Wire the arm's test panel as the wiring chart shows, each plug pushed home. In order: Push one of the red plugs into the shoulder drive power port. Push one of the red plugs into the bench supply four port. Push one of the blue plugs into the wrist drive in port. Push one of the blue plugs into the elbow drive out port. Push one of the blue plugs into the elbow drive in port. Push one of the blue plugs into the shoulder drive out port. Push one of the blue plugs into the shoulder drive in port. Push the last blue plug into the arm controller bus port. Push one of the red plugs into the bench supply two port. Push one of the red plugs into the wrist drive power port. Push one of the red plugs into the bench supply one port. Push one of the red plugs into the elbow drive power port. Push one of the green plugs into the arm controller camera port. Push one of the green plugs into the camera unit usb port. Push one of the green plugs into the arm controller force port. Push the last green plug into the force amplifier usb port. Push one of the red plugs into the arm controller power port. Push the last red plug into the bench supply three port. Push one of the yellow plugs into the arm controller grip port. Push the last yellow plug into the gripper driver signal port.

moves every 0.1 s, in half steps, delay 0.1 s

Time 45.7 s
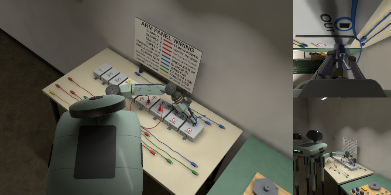C548 R598873549563561452561499579015e470852577

R500498500
R500496500
hold
hold
R500502500
R500506500500500500513
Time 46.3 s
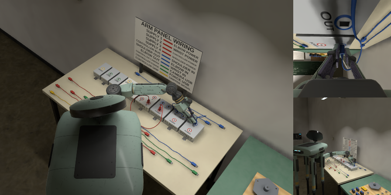C548 R598873549562563453561500579015e471851577

hold
hold
hold
R498500500
R490490506
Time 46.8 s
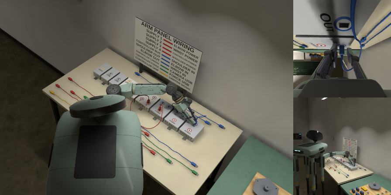C548 R598874549562563453561500579028e471851577

R481474515
R471464521
R467462526
R467456526
R471446523504504498500e478470499
